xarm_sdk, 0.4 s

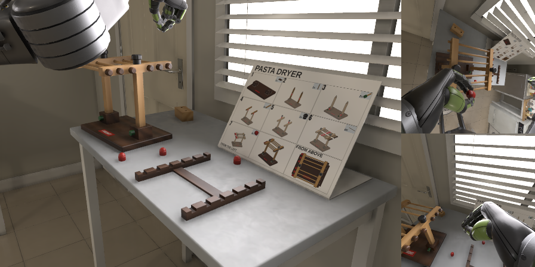R 543 -155 388, 13 57 -81, 98 4 19, 0, tips 15 46 123, 23 51 126, 5 49 124, -10 43 56, -22 42 51. L 491 296 385, -35 -90 -26, -63 2 77, 13, tips 13 -32 124, 23 -61 125, 6 -60 125, -10 -43 56, -22 -41 51. Base. Camera 121 -915 401, 55 77 -33, 81 -58 0
right.set_servo_cartesian([542.8, -155.3, 388.4, 167.1, -33.4, 99.4])
right.set_gripper_position(0)
right.move_thumb(14.9, 45.8, 122.9)
right.move_index(23.2, 51.0, 125.6)
right.move_middle(4.7, 48.5, 124.1)
right.move_ring(-10.2, 43.5, 55.9)
right.move_little(-21.8, 42.0, 51.2)
left.set_servo_cartesian([490.8, 296.1, 384.9, 108.6, -35.4, -32.3])
left.set_gripper_position(115)
left.move_thumb(13.4, -32.3, 123.6)
left.move_index(23.3, -60.6, 124.9)
left.move_middle(5.5, -59.9, 125.1)
left.move_ring(-9.9, -43.1, 56.1)
left.move_little(-21.7, -41.5, 50.6)
base.move(0.0, 0.0, 0.0)

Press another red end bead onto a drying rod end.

right.set_servo_cartesian([547.6, -87.4, 333.4, 170.3, -57.4, 100.3])
right.move_thumb(17.3, 61.0, 116.1)
right.move_index(21.3, 40.8, 121.3)
right.move_middle(5.2, 41.5, 120.1)
right.move_ring(-10.3, 43.1, 55.7)
right.move_little(-21.4, 42.0, 51.4)
left.set_servo_cartesian([493.4, 358.1, 322.0, 95.5, -22.0, -9.2])
left.set_gripper_position(0)
left.move_thumb(15.4, -49.3, 118.6)
left.move_index(21.8, -52.1, 122.0)
left.move_middle(6.1, -51.1, 121.7)
left.move_ring(-10.1, -42.5, 55.7)
left.move_little(-21.2, -41.3, 50.8)
base.move(-0.1, 0.0, 0.0)
